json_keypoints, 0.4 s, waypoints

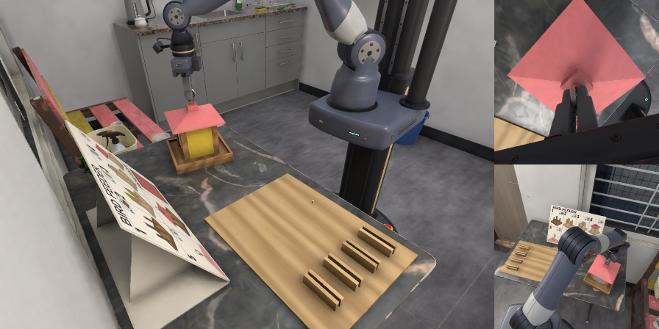R 478 -316 215, 0 0 -100, -74 -68 0, 5. Base. Camera 925 451 545, -54 -62 -57, -74 68 -4
{"arm": {"points": [478.1, -315.3, 335.0, 487.7, -306.9, 215.0, 468.9, -324.1, 215.0]}, "base": [0.0, 0.0, 0.000]}

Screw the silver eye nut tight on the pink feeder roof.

{"arm": {"points": [477.9, -314.6, 332.9, 487.2, -310.8, 212.9, 468.6, -318.9, 212.9]}, "base": [0.0, 0.1, 0.000]}
